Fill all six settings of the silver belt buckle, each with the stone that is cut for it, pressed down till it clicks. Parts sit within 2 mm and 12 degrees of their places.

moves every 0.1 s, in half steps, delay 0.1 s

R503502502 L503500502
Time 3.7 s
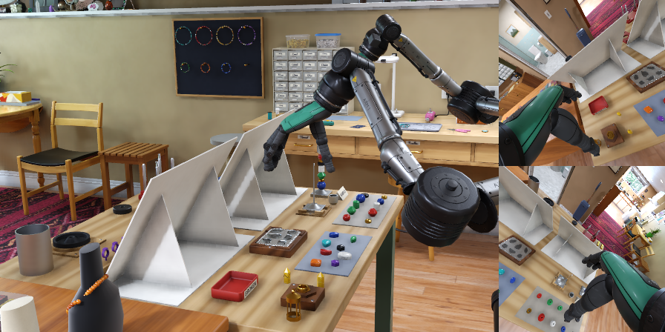C514 R560569673501600500406501534096t515488623i521606624m504606625r487607622l472604602e648573685 L521581557500600501594500466096t515512623i521394624m504394625r487393622l472396602e568579481

B503495499
B510484499
B518472499
B524463499
B527463500
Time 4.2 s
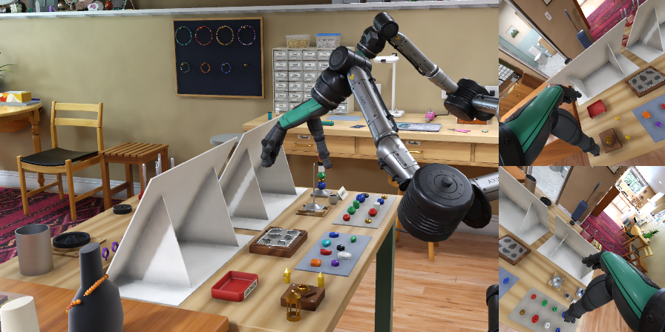C514 R559567682500600501406500535096t515488623i521606624m504606625r487607622l472604602e646573692 L519580566500600501594501466096t515512623i521394624m504394625r487393622l472396602e566579488

B526469501
B520478502
B510489501
hold
hold
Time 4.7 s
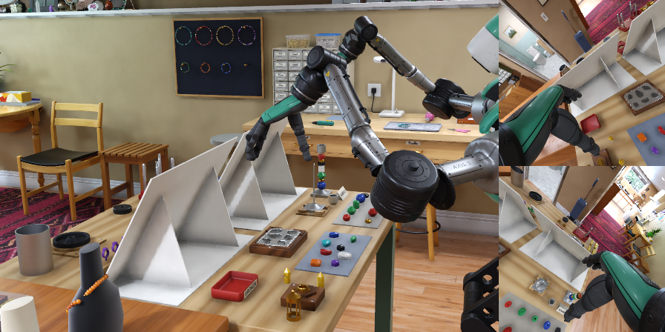C514 R551570700501600499406501534096t515488623i521606624m504606625r487607622l472604602e639573710 L512581584501600500594499466096t515512623i521394624m504394625r487393622l472396602e561579505

hold
hold
hold
hold
hold
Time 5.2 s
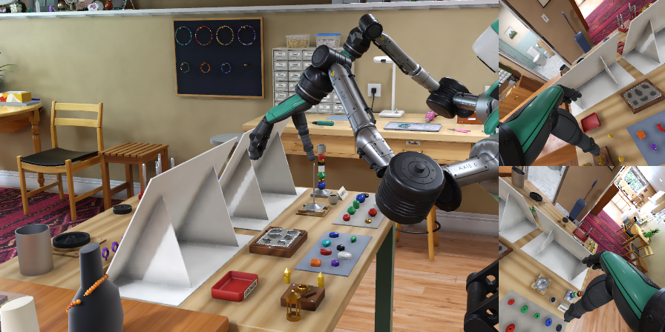C514 R553568698501600500406501535096t515488623i521606624m504606625r487607622l472604602e640572709 L514581582500600501594500466096t515512623i521394624m504394625r487393622l472396602e561579504

hold
hold
hold
Lm500503500
Li498500500m500520498r500513502l500503502
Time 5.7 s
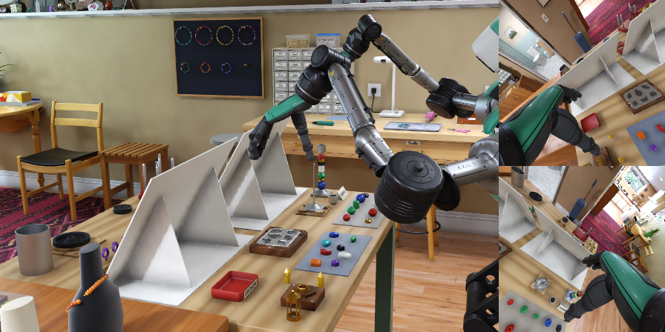C514 R553569698501600500406501535096t515488623i521606624m504606625r487607622l472604602e640572709 L513581582500600501594500466096t515512623i521394624m504394625r487393622l472396602e561579505

Li496500500m500547483r501546492l502524507
Li495500500m502555459r502561468l506556494
Lm503538454r502549450l507560465
Li498500500m502515468r502521458l504537454
Ll501508467
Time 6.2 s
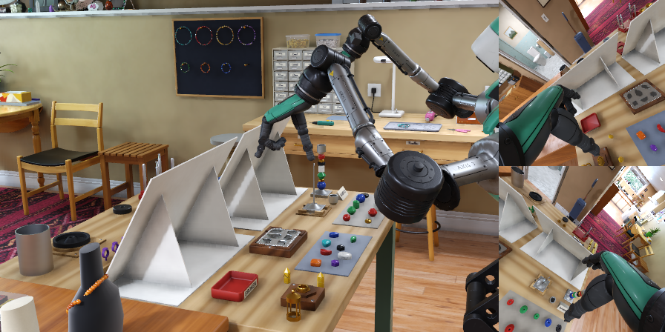C514 R553569698501600500406501535096t515488623i521606624m504606625r487607622l472604602e640572709 L513581582500600501594500466071t515512623i516396624m506456578r490460576l479462575e561579505

Lm500501496l500499486
Lt500499500i500501500r500499495l501499495
L509514500500506500500t500494501i500507501
L520534504500514500500t500489501i500511501
L535558508500524500500t500486500i500514498l500500499
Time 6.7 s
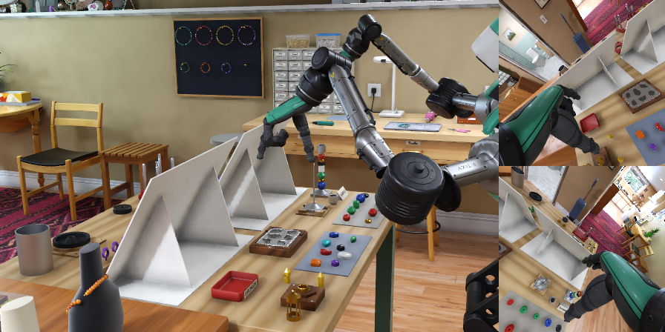C514 R553569698501600500406501535096t515488623i521606624m504606625r487607622l472604602e640572709 L515583583500600500593500463065t515508624i516400625m506457574r490460567l479461560e562580504

L548578513500532500500t500487495i500514491
L553590516500536500500t500488489i500514484
L555592517500540500500t501488484i501511486
L557594518501540498500t501490487i501510492
L557594518501540498500t501488492i501510497
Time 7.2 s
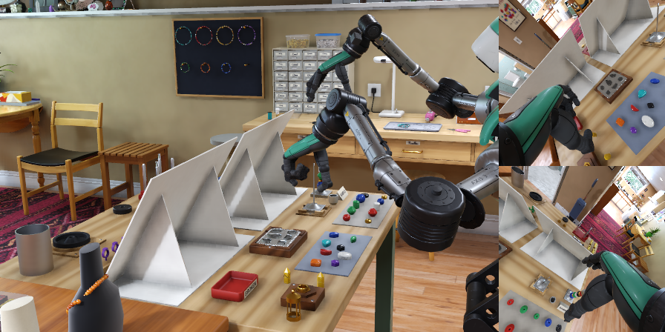C514 R553569698501600500406501535096t515488623i521606624m504606625r487607622l472604602e640572709 L527604587500600500577500436032t517487611i516423609m506457574r490460566l479461559e568588496

L555594517502538501500t500490497i500506499
L551594515502536501500t500495499i501505500e522520485
L543590513501530498500t500499500e517518491
L534586509501522498500e512518495
L522578505500516500500t500499500i500501500
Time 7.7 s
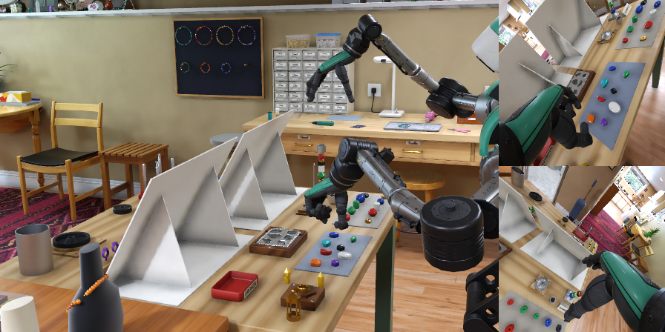C514 R553569698501600500406501535096t515488623i521606624m504606625r487607622l472604602e640572709 L541630592500600500551500414017t517477606i518432608m506457574r490460566l479461559e576595489

L512572502500510500500t500500499i500501500
L505558498t500495499i500506498m500500499r500500498l500500499
L504546497t501497500i499500500m500499500r500500499l500501500
L502530497t500496500i500503499m500500499l500500499
L501514498t500500501i499497501m500500501r500500501l500500501
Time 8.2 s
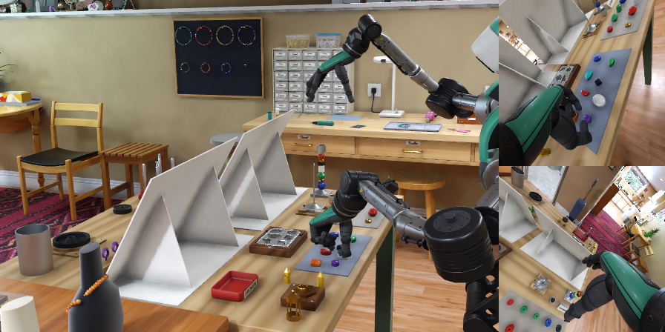C514 R553569698501600500406501535096t515488623i521606624m504606625r487607622l472604602e640573709 L543644593501600500548499412012t517473606i518435607m506456574r490460565l478461559e578599489

hold
hold
Li500499500
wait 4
L502502497
L503504495
hold
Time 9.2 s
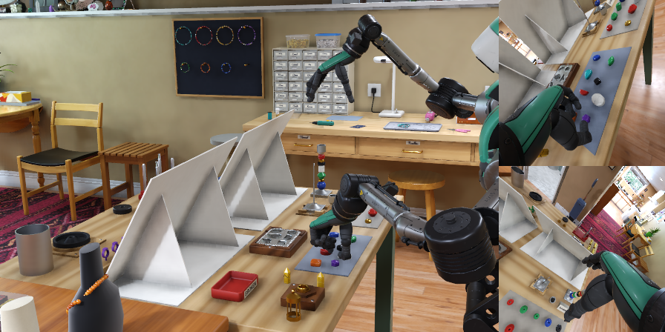C514 R553569698501600500406501535096t515488623i521606624m504606625r487607622l472604602e640573709 L543645593500600500548500412014t517473607i517433608m506457574r490460566l478461560e579599489

hold
L499508493
L499514490500498500500
L498518492
L500518496
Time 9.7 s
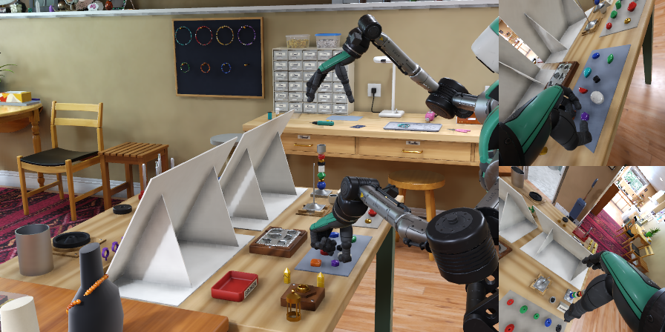C514 R553569698501600500406501535096t515488623i521606624m504606625r487607622l472604602e640573709 L543647591500600500548499412014t517473607i517433608m506457574r490460566l478461560e579599488

L501518498
L501516498
L501514498
L501512498
hold
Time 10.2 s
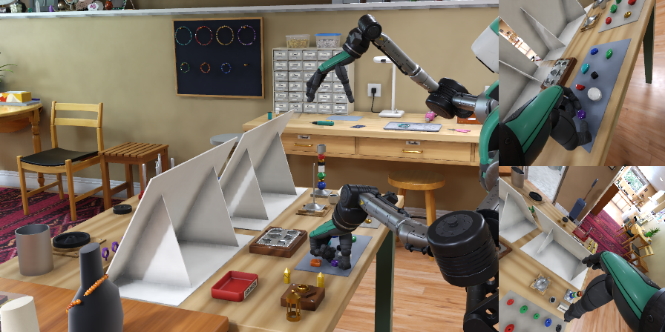C514 R553569698501600500406501535096t515488623i521606624m504606625r487607622l472604602e640573709 L543650591500600500548500413013t517473607i517433607m506457574r490460566l478461560e580600488

L502508497
hold
L502508497500500500500
L502506497i500500501
L501500498
L501492498t501500500i500500502
hold
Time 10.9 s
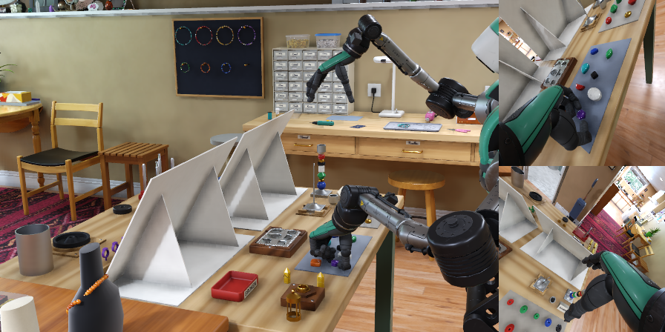C514 R553569698501600500406501535096t515488623i521606624m504606625r487607622l472604602e640573709 L543650592500600500549500413014t517473607i517433608m506457574r490460566l478461560e580600488

Li499500500
L501500498i500500499
Lt499500500
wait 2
Lt500495500i500505500
hold
Li501505500
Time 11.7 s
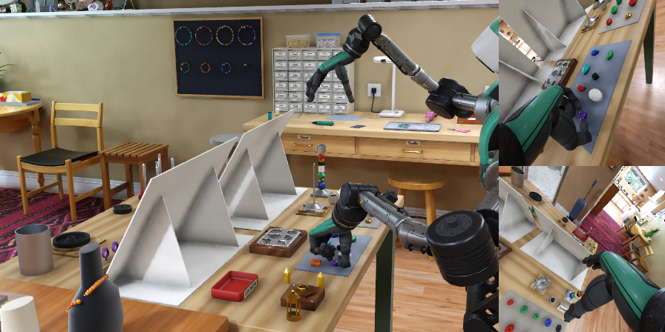C514 R553569698501600500406501535096t515488623i521606624m504606625r487607622l472604602e640573709 L543649592500600500549500413010t517471606i517435608m506457574r490460566l478461560e580600488

Li501505500
Lt500499500i500505500
Lt500498500i500505500
Lt500500499i500502499
Lt501497498i501504497m500500498r500500498l501500498
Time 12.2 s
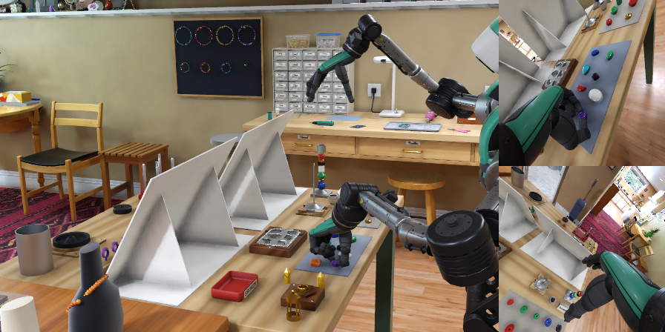C514 R553569698501600500406501535096t515488623i521606624m504606625r487607622l472604602e640573709 L543649592500600500548500413005t517469607i518441609m506457574r490460566l478461560e580600488

Lm500500497r500500497
Lt501494497i501506497m500500497l501500497
Li501507497m500500497r500500497
Lt500494497i501508497m500500497r500500497l500500498
Lt500493497i502509496m500500497r500500497l500500498
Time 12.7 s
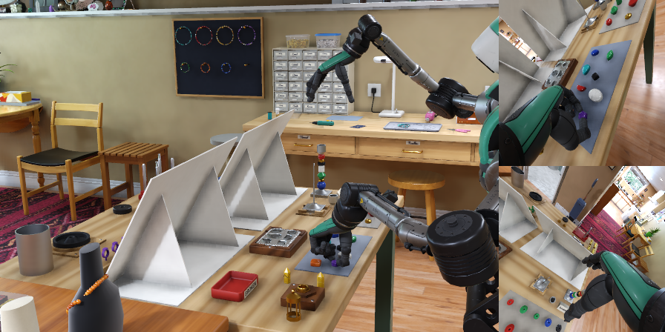C514 R553569698501600500406501535096t515488623i521606624m504606625r487607622l472604602e640573709 L543649592500600500548500413005t518468607i518440608m506457570r490460562l479461556e580600488

hold
L502498497t500492496i502509495m500500497r500500497l501499498
L502490497
L499480497m500500497r500499497l500499498
L495466504500496500500
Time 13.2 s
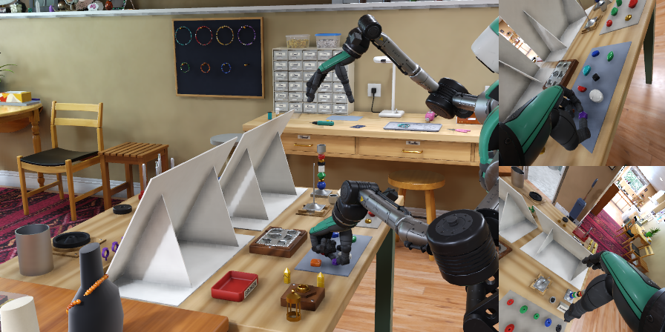C514 R553569698501600500406501535096t515488623i521606624m504606625r487607622l472604602e640573709 L543647592500600500549500413005t517468607i519440609m506457566r490460558l479460553e579599488

L489454519500490500500m500499498l500499498
L479460541500482500500
L465478563500470500500m500499498r500499499
L458494580500462500500
L454500587501458503500
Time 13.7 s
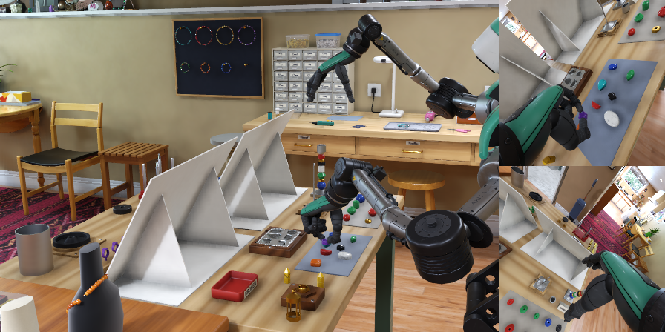C514 R553569698501600500406501535096t515488623i521606624m504606625r487607622l472604602e640573709 L536639605501600500566499425005t517468607i519440609m506455563r490459557l479459551e571605503

L454500587501458503500r499499499l500499499
L455500585501460503500
L457502581501462503500
L461504574501464503500e481492608
L470508559501470503500
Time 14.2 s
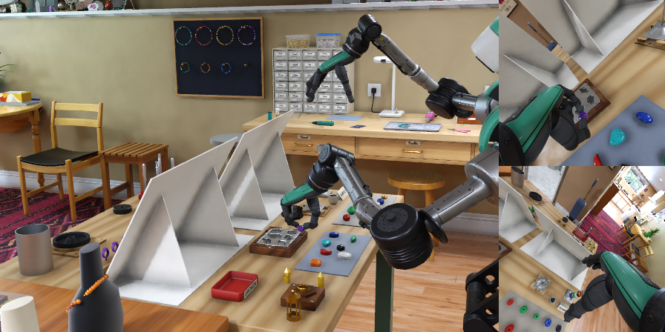C514 R553569698501600500406501535096t515488623i521606624m504606625r487607622l472604602e639573709 L524639628501600500588499452005t517468607i519440609m506455563r490458556l478458551e564609532

L483514534501482503500
L492518514500492500500
L496512503
hold
L501502498501500503500
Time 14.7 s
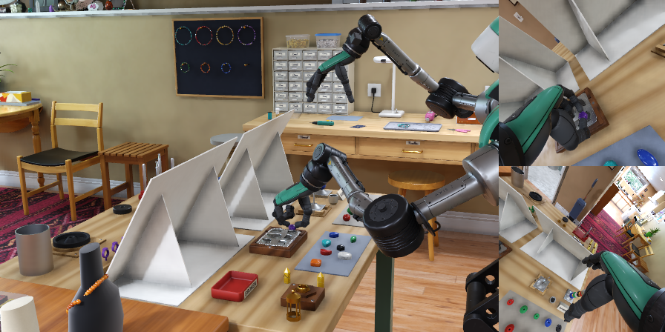C514 R553569698501600500406501535096t515488623i521606624m504606625r487607622l472604602e640573709 L521641633501600500592499460005t517468607i519440609m506455563r490458556l478458551e564608540

hold
hold
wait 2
L501504498500494500500
L500506500500488500500
L500508500
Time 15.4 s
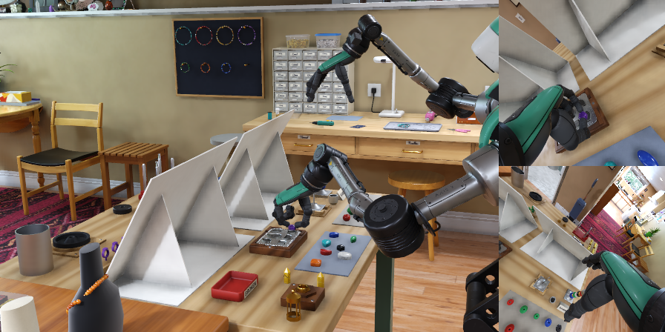C514 R553569698501600500406501535096t515488623i521606624m504606625r487607622l472604602e640573709 L521642633500600500592500462005t517468607i519440609m506455563r490458556l478458551e564609540

L501508498
L501508498
L502508497
hold
hold
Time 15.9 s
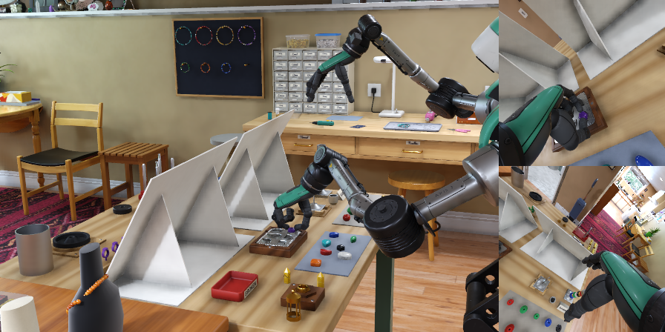C514 R553569698501600500406501535096t515488623i521606624m504606625r487607622l472604602e640572709 L521643633500600500594500465005t517468607i519440609m506455563r490458556l478458551e564609541

hold
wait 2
L501502498t501496498i501505498
Lt499500500i500501500
L502492497t500501500i500499500
L502482497t500502500i500498500
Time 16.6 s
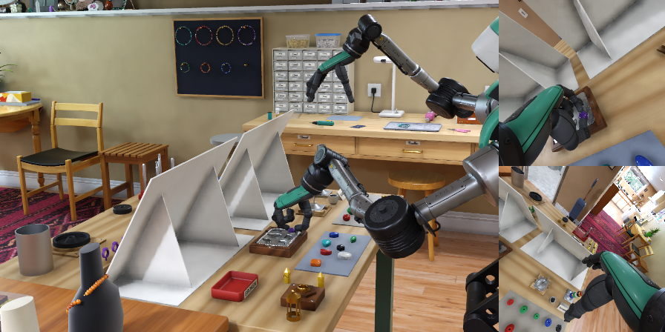C514 R553569698501600500406501535096t515488623i521606624m504606625r487607622l472604602e640573709 L521643633500600500594500465005t517468607i519440609m506455563r490458556l478458551e564609541

L502484497t500503500i499497500
Lt500504500i499494500m500501504r500500503l500502503
Lt500502500i499496499m500501506r500501503l500501503
Lm500500507r500502507l501502506
Lt500497499i500504499m500500508r500501508l501502507
